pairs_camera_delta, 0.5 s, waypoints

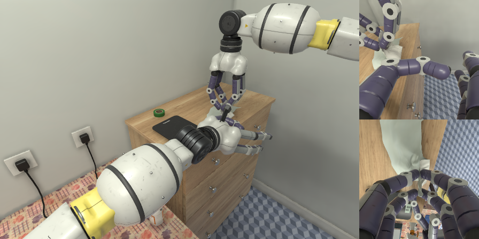R 209 -76 905, 2 86 52, 82 28 -50, 0, tips 30 -10 235, 29 14 235, -29 8 236, -29 -15 235. L 237 38 826, 60 -10 80, 74 44 -50, 65, tips 29 125 233, 29 35 156, -29 -117 235, -29 117 235. Camera 1485, -2 -85 -52

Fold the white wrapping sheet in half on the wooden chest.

R: position x=-1 y=-1 z=-2 rotation rx=+0.0 ry=-0.1 rz=+0.1 thumb thumb_x=+0 thumb_y=+15 thumb_z=-8 index index_x=+0 index_y=-23 index_z=-11 middle middle_x=+0 middle_y=-24 middle_z=-12 ring ring_x=+0 ring_y=+23 ring_z=-10 | L: position x=+30 y=-5 z=+34 rotation rx=+0.3 ry=-0.3 rz=-0.1 grip=-1 thumb thumb_x=+0 thumb_y=-1 thumb_z=+0 index index_x=+0 index_y=+0 index_z=+0 middle middle_x=+0 middle_y=+0 middle_z=+0 ring ring_x=+0 ring_y=+0 ring_z=+0
